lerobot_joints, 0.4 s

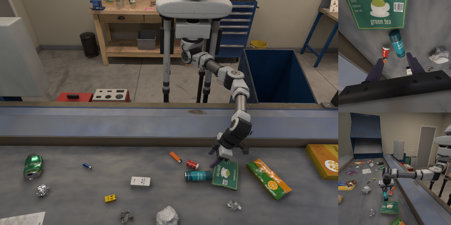R joints -39 91 87 53 71 89 78, 895 61 975, -3 -36 -93, 100 -5 -1, 60. Torso joints 679. Base. Camera 1462 -135 1756, -75 0 -67, -1 100 1
{"j1.pos": -38.6, "j2.pos": 90.6, "j3.pos": 86.5, "j4.pos": 53.3, "j5.pos": 71.1, "j6.pos": 89.2, "j7.pos": 77.8, "grip.pos": 55, "t1.pos": 679.2, "forward.pos": 0.0, "left.pos": 0.0, "turn_left.pos": 0.0}

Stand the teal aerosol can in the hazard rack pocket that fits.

{"j1.pos": -38.4, "j2.pos": 88.0, "j3.pos": 87.1, "j4.pos": 51.9, "j5.pos": 72.1, "j6.pos": 85.2, "j7.pos": 75.3, "grip.pos": 55, "t1.pos": 679.3, "forward.pos": -0.1, "left.pos": -0.2, "turn_left.pos": 0.0}
